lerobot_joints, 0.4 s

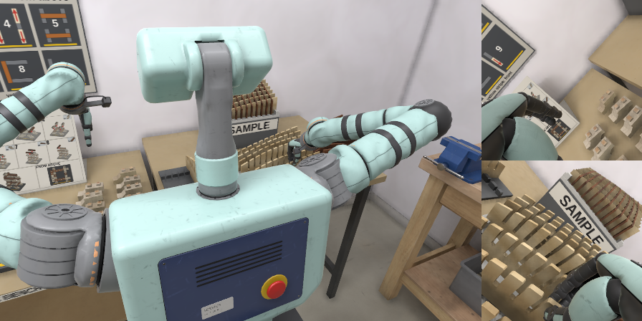R joints 70 112 -83 125 65 -38 66, 442 -430 99, 8 -5 -100, 100 -2 8, 2, tips 13 31 104, 17 46 105, 3 45 106. L joints 82 65 -43 109 105 -114 94, 536 202 263, 0 0 -100, -100 0 0, 81, tips 13 10 103, 18 -89 104, 3 -89 105. Torso joints 229. Base. Camera -317 132 658, 77 -36 -52, -40 -92 4
{"right_j1.pos": 70.2, "right_j2.pos": 112.4, "right_j3.pos": -83.0, "right_j4.pos": 124.6, "right_j5.pos": 65.2, "right_j6.pos": -37.8, "right_j7.pos": 66.1, "right_grip.pos": 2, "right_thumb_x.pos": 12.8, "right_thumb_y.pos": 31.3, "right_thumb_z.pos": 104.2, "right_index_x.pos": 17.3, "right_index_y.pos": 45.6, "right_index_z.pos": 105.2, "right_middle_x.pos": 3.4, "right_middle_y.pos": 45.3, "right_middle_z.pos": 105.6, "left_j1.pos": 81.9, "left_j2.pos": 65.4, "left_j3.pos": -42.7, "left_j4.pos": 109.4, "left_j5.pos": 105.0, "left_j6.pos": -113.6, "left_j7.pos": 94.3, "left_grip.pos": 100, "left_thumb_x.pos": 12.7, "left_thumb_y.pos": 10.3, "left_thumb_z.pos": 103.3, "left_index_x.pos": 17.8, "left_index_y.pos": -89.0, "left_index_z.pos": 104.3, "left_middle_x.pos": 3.5, "left_middle_y.pos": -89.5, "left_middle_z.pos": 105.3, "t1.pos": 229.1, "forward.pos": 0.0, "left.pos": 0.0, "turn_left.pos": 0.0}

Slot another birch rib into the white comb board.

{"right_j1.pos": 69.6, "right_j2.pos": 111.8, "right_j3.pos": -83.4, "right_j4.pos": 124.6, "right_j5.pos": 63.1, "right_j6.pos": -37.4, "right_j7.pos": 67.8, "right_grip.pos": 0, "right_thumb_x.pos": 13.1, "right_thumb_y.pos": 39.1, "right_thumb_z.pos": 101.5, "right_index_x.pos": 17.0, "right_index_y.pos": 40.7, "right_index_z.pos": 103.3, "right_middle_x.pos": 3.1, "right_middle_y.pos": 42.5, "right_middle_z.pos": 104.5, "left_j1.pos": 81.9, "left_j2.pos": 65.4, "left_j3.pos": -42.7, "left_j4.pos": 109.4, "left_j5.pos": 105.0, "left_j6.pos": -113.6, "left_j7.pos": 94.2, "left_grip.pos": 100, "left_thumb_x.pos": 12.7, "left_thumb_y.pos": 10.3, "left_thumb_z.pos": 103.3, "left_index_x.pos": 17.8, "left_index_y.pos": -89.0, "left_index_z.pos": 104.3, "left_middle_x.pos": 3.5, "left_middle_y.pos": -89.5, "left_middle_z.pos": 105.3, "t1.pos": 229.2, "forward.pos": 0.0, "left.pos": 0.0, "turn_left.pos": 0.0}
